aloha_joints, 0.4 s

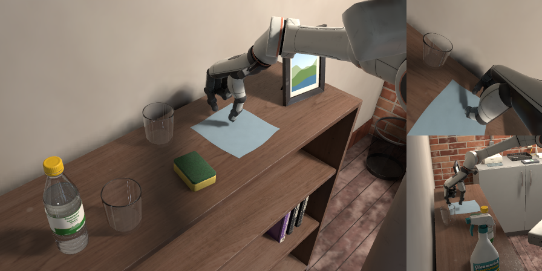R joints -24 11 99 13 43 -50, 597 325 986, 1 1 -100, 67 75 1, 24, tips 21 35 177, 22 98 178, 9 62 106, -14 57 94, -30 56 85. Torso joints 423. Camera -340 378 1631, 79 0 -62, 3 -100 3
[-0.424, 0.197, 1.729, 0.229, 0.751, -0.880, 0.17, 0.021, 0.035, 0.177, 0.022, 0.098, 0.178, 0.009, 0.062, 0.106, -0.014, 0.057, 0.094, -0.030, 0.056, 0.085, 0.423]

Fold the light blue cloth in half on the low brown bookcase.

[-0.424, 0.201, 1.740, 0.242, 0.735, -0.886, 0.17, 0.022, 0.035, 0.177, 0.021, 0.098, 0.178, 0.009, 0.062, 0.106, -0.014, 0.058, 0.094, -0.030, 0.056, 0.085, 0.423]
